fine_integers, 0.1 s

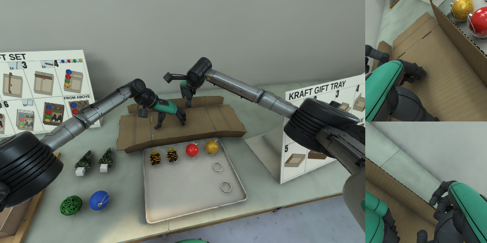R 654 -173 62, -5 0 -100, 100 0 -5, 30, tips 16 17 107, 16 79 108, 6 44 74, -10 40 66, -22 39 60. L 573 -89 14, 1 -6 -100, 0 100 -6, 96, tips 14 14 120, 21 -103 125, 4 -104 125, -12 -104 122, -28 -101 104. Base. Head -14 38. Camera 137 -20 484, 67 -19 -71, -24 -97 3
65424,-17323,6208,-21980,-21884,544,2960,1581,1660,10668,1578,7862,10754,636,4379,7440,-975,4015,6573,-2164,3920,5950,57297,-8876,1350,29,31325,-923,9600,1402,1366,12036,2095,-10340,12468,384,-10408,12523,-1239,-10436,12167,-2762,-10122,10399,0,0,0,-2429,6641

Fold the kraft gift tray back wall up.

65388,-17533,4841,-21863,-21745,939,2991,1577,1652,10668,1450,7907,11052,633,4305,7377,-977,4016,6581,-2146,3921,5958,57490,-8584,317,-110,31484,-168,9600,1236,1298,12035,2119,-10429,12447,157,-9723,12785,-1231,-10370,12162,-2788,-10280,10365,4,-2,-1,-2421,6636
